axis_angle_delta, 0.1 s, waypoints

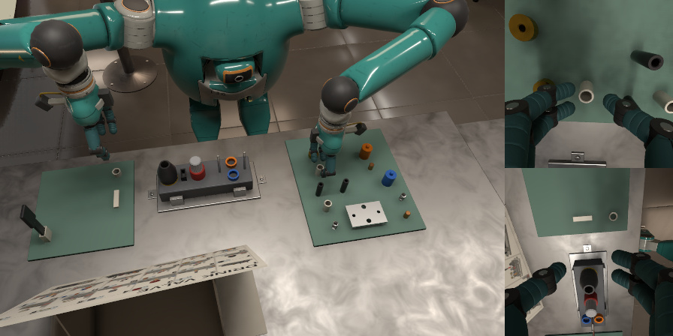R 446 -292 205, 0 1 -100, -100 1 0, 48, tips 0 -33 146, 12 32 146, -12 32 147. L 462 176 46, 0 0 -100, 100 1 0, 29, tips 0 24 145, 12 -22 147, -12 -22 147. Base. Camera 979 -81 821, -56 9 -82, 16 99 1

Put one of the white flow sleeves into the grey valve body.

right position: 0.0 0.0 0.0; rotation: -0.02 -0.08 -1.00 0.7; gripper: 4.8; thumb: 0.0 0.0 0.0; index: 0.0 -0.1 0.0; middle: 0.0 0.0 0.0
left position: 0.0 0.0 -0.8; rotation: 0.01 -0.13 -0.99 0.5; gripper: 2.9; thumb: 0.0 0.0 0.0; index: 0.0 0.0 0.0; middle: 0.0 0.0 0.0
base: 0.0 0.0 0.0
